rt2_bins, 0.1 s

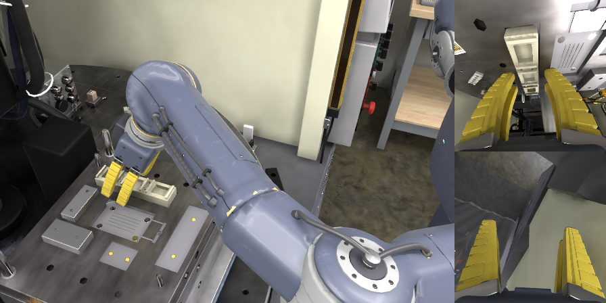R 429 -639 344, 0 0 -100, 0 100 0, 110. L 733 116 183, 40 -13 -91, 32 95 0, 54. Camera 533 632 750, 3 -73 -69, -100 -4 0

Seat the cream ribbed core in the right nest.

0 128 128 128 128 128 128 0 128 128 130 128 128 128 130
